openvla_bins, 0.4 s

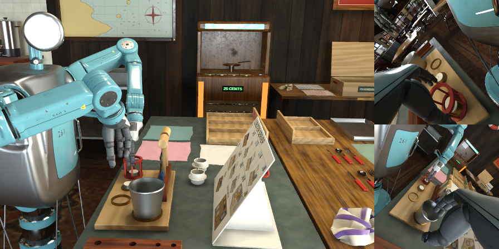R -179 84 898, 0 96 28, 19 -28 94, 50, tips 16 14 125, 21 80 126, 4 79 125. L -213 128 1341, 2 96 29, -5 -29 96, 92, tips 15 7 124, 21 -99 125, 4 -100 125. Base. Camera 601, 1 -96 -28

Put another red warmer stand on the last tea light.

128 128 128 128 128 128 134 128 128 128 128 128 128 128 128 128 128 126 127 128 128 128 251 128 128 128 128 127 128 128 128 128 128 128 128
